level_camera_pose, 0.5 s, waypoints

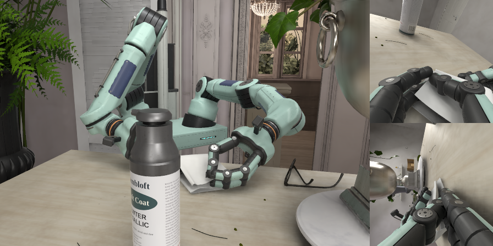R -38 243 682, 77 24 -58, -20 97 15, 0, tips 0 23 176, 15 27 191, -15 24 191. L 70 260 633, -74 37 -56, -67 -42 62, 0, tips 0 7 175, 15 -6 176, -15 -8 177. Camera 294, 0 22 98, 100 0 0
R490561420577524442480597515000t500500500i500500500m500500500 L518565408426537444433458562000t500500500i500500500m500500500

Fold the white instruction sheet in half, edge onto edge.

R488551430588514454487599506000t500519486i500489499m500490499 L517565408t500497499i500502500m500505499
